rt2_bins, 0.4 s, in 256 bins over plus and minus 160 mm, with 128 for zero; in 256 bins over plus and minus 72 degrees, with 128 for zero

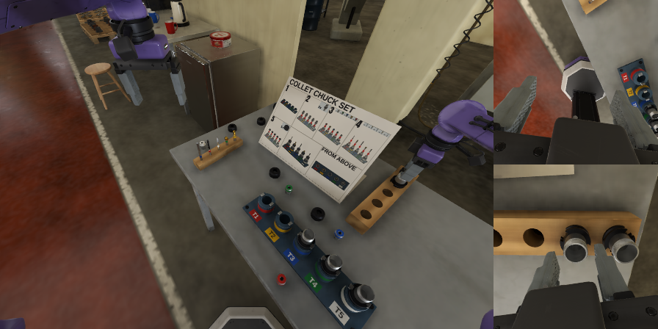R 534 -531 977, 0 0 -100, 75 -66 0, 46. L 548 203 1233, 0 0 -100, 0 -100 0, 94. Base. Head 0 49. Camera 128 0 1474, 66 0 -75, 0 -100 0

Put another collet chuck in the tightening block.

0 127 128 114 128 128 128 131 128 128 128 128 128 128 0 128 128 128 128 128
